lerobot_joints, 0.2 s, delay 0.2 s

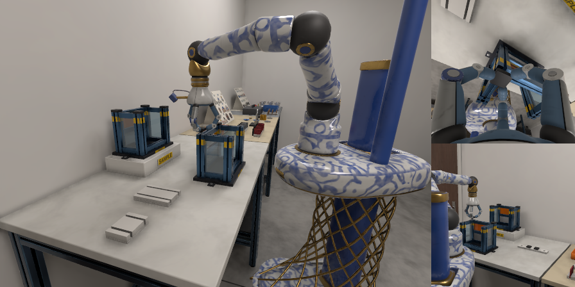R joints -49 56 -88 102 56 82 70, 498 -46 185, -2 -1 -100, -50 -86 1, 31, tips 0 -23 132, 20 12 132, -22 11 133. Torso joints 593. Base. Camera 603 699 355, -20 -94 -28, -98 20 1
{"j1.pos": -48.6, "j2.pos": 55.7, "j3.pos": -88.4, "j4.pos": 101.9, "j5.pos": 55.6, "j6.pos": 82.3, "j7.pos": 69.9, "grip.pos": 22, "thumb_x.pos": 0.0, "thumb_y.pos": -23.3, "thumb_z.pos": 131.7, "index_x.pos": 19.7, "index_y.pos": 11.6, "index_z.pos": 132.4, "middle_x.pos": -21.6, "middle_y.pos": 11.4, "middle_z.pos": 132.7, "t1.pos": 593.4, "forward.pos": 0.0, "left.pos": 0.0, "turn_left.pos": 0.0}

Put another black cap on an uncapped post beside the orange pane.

{"j1.pos": -48.6, "j2.pos": 56.0, "j3.pos": -87.8, "j4.pos": 102.7, "j5.pos": 56.2, "j6.pos": 81.3, "j7.pos": 69.5, "grip.pos": 11, "thumb_x.pos": 0.0, "thumb_y.pos": -10.5, "thumb_z.pos": 124.6, "index_x.pos": -2.3, "index_y.pos": 1.4, "index_z.pos": 116.4, "middle_x.pos": 2.4, "middle_y.pos": 1.3, "middle_z.pos": 115.6, "t1.pos": 593.4, "forward.pos": 0.1, "left.pos": 0.0, "turn_left.pos": 0.0}
